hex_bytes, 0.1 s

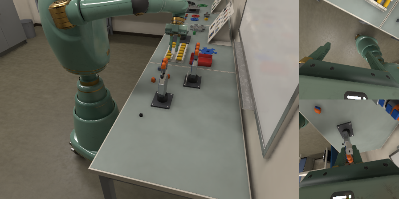R 126 466 1032, -14 85 -52, 96 -1 -28, 21. L -66 407 1580, 0 100 0, -9 0 -100, 110. Base. Camera 711, 0 61 79, 100 0 0

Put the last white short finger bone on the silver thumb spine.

8477BB8B07EF7D97F1FF1800800800800800800000800800800
